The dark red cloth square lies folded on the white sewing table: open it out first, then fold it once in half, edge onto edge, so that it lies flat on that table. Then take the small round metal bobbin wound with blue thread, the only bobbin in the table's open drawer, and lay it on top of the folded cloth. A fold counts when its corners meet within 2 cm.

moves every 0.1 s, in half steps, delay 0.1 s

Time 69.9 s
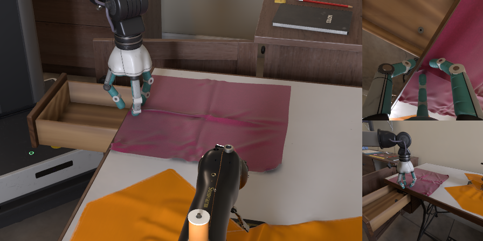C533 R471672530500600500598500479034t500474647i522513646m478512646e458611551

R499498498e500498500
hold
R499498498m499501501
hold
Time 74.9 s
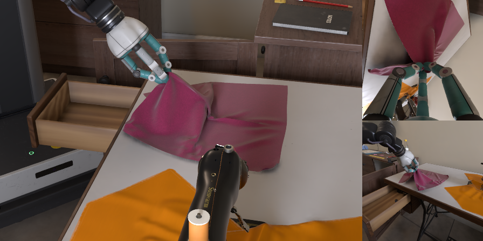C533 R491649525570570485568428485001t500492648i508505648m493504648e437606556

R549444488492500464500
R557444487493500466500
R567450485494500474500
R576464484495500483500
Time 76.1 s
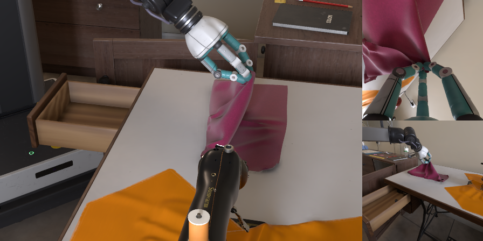C533 R535650517567571477571430489001t500492648i508505648m493504648e479606551

R545544494498506538500
R543538493498506538500
R537534496497506536500
R532528498498506533500
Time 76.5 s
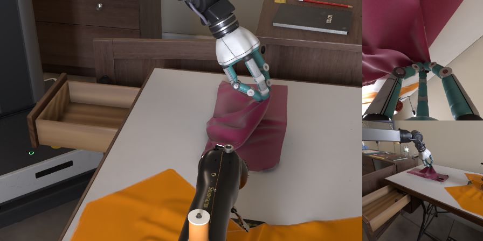C533 R543657516547584473585449487001t500492648i508505648m493505648e495606551

R523520497498506527500
R514512498499504520500
R506506500500502511500
hold
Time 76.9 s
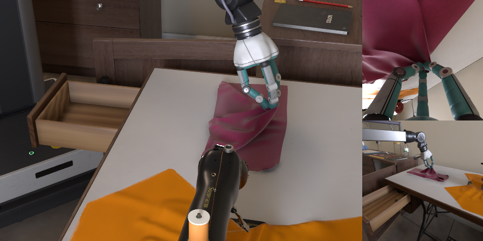C533 R546662515530591471592465484001t500492648i508505648m493505648e511606551

hold
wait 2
R500498500
hold
hold
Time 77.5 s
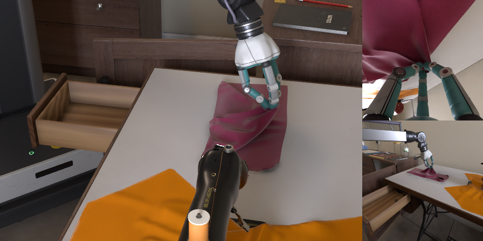C533 R547662515530591471592465484001t500492648i508505648m493505648e511606551

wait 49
R500502500
R500510500e502510499
R500522500e502522499
R500530500e502530499
R500528500e502526499
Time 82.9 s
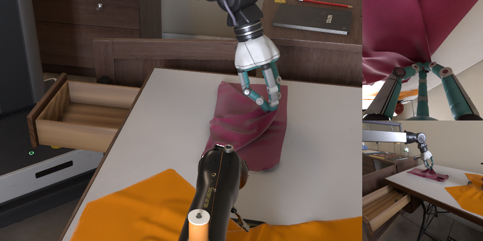C533 R546664515530591471592465484001t500492648i508505648m493505648e511608551

hold
hold
hold
hold
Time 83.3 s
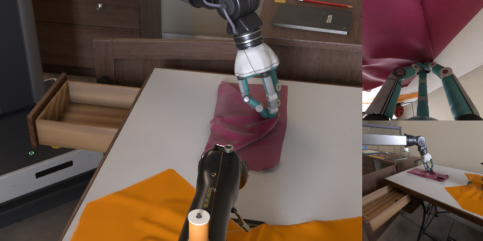C533 R547667515530591471592465484001t500492648i508505648m493505648e511611551

hold
Rt500509495i489493493m511493493
Rt500502497i496497496m504497496
Rt500490499i507503498m493504499
Rt500485499i512507499m487507499
Rt500485500i513507500m486508500
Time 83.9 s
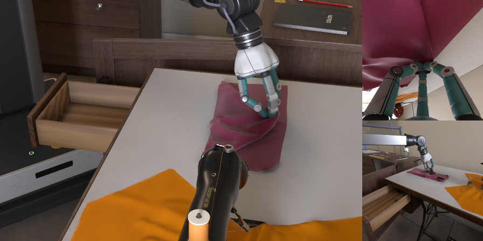C533 R547667515530591471592465484008t500487647i510506646m491506646e511611551

Rt500492500i508505500m491505500
hold
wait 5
R500498500
R500488500e502488499
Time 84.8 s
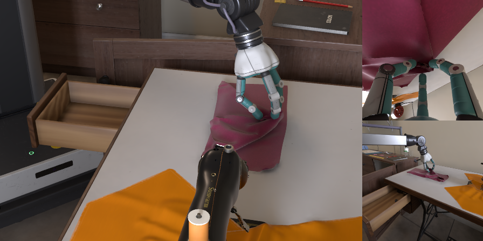C533 R547667515530591471592465484032t500476647i521512646m479512646e511611551

R500472500e502472499
R500456500e498460501
R500446500e497456503
R500442500e495456504
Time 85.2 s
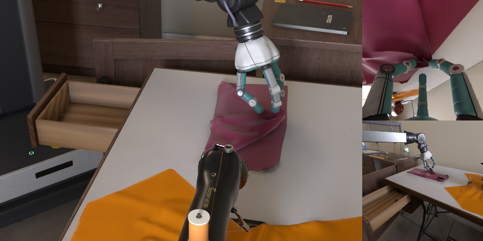C533 R547661515530591471592464484032t500476647i521512646m479512646e511604551

R500446500e497456503
R500446500e498456501
R500452500e501456497
R500466500e504462494
